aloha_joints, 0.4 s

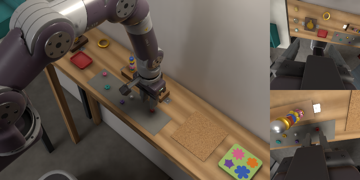R joints 4 62 19 84 2 14 -7, 464 -218 57, 0 1 -100, 0 -100 -1, 28. L joints 0 35 15 93 0 37 0, 490 187 258, 0 0 -100, 0 -100 0, 94. Torso joints 908. Base. Camera -2 -655 976, 41 44 -80, 69 -72 -5
[-0.003, 0.614, 0.257, 1.616, -0.001, 0.654, 0.003, 1.00, 0.076, 1.079, 0.339, 1.474, 0.039, 0.249, -0.116, 0.30, 0.908, 0.000, 0.000, 0.000]

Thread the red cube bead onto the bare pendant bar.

[-0.004, 0.614, 0.257, 1.616, -0.002, 0.654, 0.005, 1.00, 0.093, 1.119, 0.333, 1.437, -0.009, 0.251, -0.096, 0.30, 0.908, 0.000, 0.000, 0.000]
